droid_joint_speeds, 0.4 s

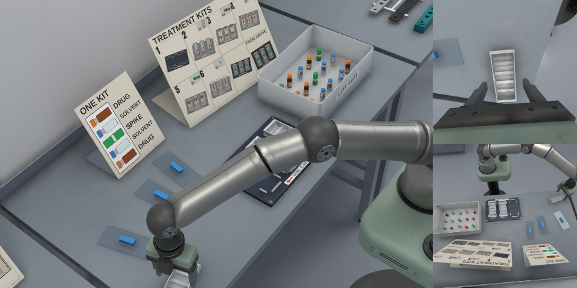R joints -59 59 3 53 -3 69 134, 386 600 60, 0 -1 -100, -95 -30 0, 78. Torso joints 525. Camera -238 1083 1312, 48 -50 -72, -77 -64 -6

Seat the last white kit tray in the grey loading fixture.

[0.00, 0.01, 0.00, -0.01, 0.00, 0.00, 0.01, 0.29, 0.000]
